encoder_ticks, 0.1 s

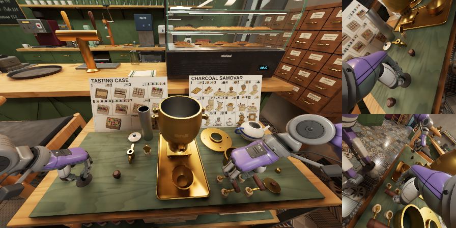R joints 89 92 -70 128 115 -56 -61, 337 -252 93, 0 0 -100, 9 100 0, 28, tips 15 25 124, 24 68 125, 6 68 125, -10 40 66. L joints 84 82 -64 125 76 -55 0, 426 271 70, -7 13 -99, -73 67 14, 4, tips 15 -35 124, 24 -55 126, 6 -53 125, -10 -40 60. Torso joints 345. Base. Head -8 37. Camera 196 -12 479, 79 -11 -60, -14 -99 0
3060,3092,1249,3506,3352,1406,1358,28,15,25,124,24,68,125,6,68,125,-10,40,66,3005,2980,1323,3472,2917,1426,2047,4,15,-35,124,24,-55,126,6,-53,125,-10,-40,60,345,0,0,2048,1957,2470

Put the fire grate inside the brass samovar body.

3060,3092,1249,3506,3352,1406,1358,28,15,25,124,24,69,125,6,68,125,-10,40,66,3057,2981,1374,3492,2976,1345,2059,0,16,-41,122,23,-51,124,6,-52,124,-10,-41,59,345,0,0,2048,1957,2470
